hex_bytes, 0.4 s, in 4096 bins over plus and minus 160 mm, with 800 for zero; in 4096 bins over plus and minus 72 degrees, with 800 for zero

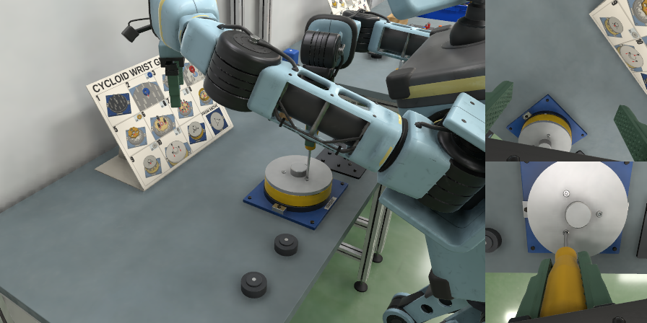R 157 498 872, -1 100 1, 33 -1 94, 27. L -145 387 889, 0 100 0, -7 0 100, 110. Base. Camera 688, 0 54 84, 100 0 0

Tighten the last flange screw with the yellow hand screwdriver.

8028028018087FBBC5FF3800800800800800800011800800800
